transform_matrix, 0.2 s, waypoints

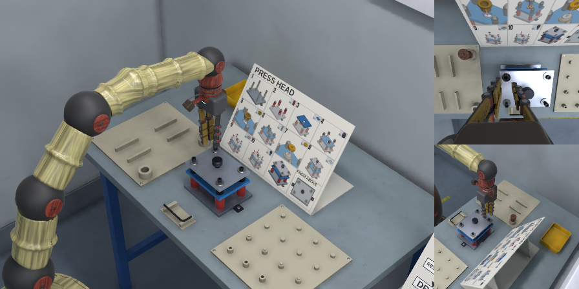R 691 -65 154, 0 0 -100, -18 -98 0, 25. Base. Camera -514 -1050 1470, 59 47 -65, 62 -79 -1
matrix: 0.984 -0.179 0.002 0.691 -0.179 -0.984 -0.003 -0.065 0.003 0.002 -1.000 0.154; gripper: 0.025
base: 0.000 0.000 0.000

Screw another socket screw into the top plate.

matrix: 0.965 0.262 -0.005 0.681 0.262 -0.965 0.004 -0.062 -0.003 -0.005 -1.000 0.157
